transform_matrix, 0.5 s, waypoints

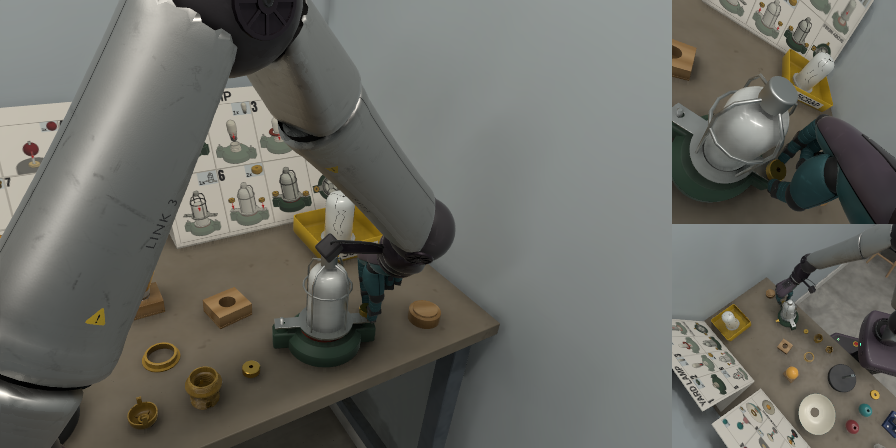R 570 -57 66, 1 0 -100, 78 63 1, 11, tips 15 28 125, 15 64 126, 6 45 69, -10 42 61, -22 41 56. Camera 6 -278 558, 77 39 -50, 48 -87 6
matrix: -0.630 0.776 0.009 0.570 0.776 0.631 0.000 -0.057 -0.005 0.007 -1.000 0.066; gripper: 0.011; thumb: 0.015 0.028 0.125; index: 0.015 0.064 0.126; middle: 0.006 0.045 0.069; ring: -0.010 0.042 0.061; little: -0.022 0.041 0.056

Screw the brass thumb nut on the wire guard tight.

matrix: -0.638 0.770 0.005 0.570 0.770 0.638 0.001 -0.057 -0.003 0.005 -1.000 0.066; gripper: 0.014; thumb: 0.001 0.028 0.125; index: 0.028 0.065 0.126; little: -0.021 0.041 0.055
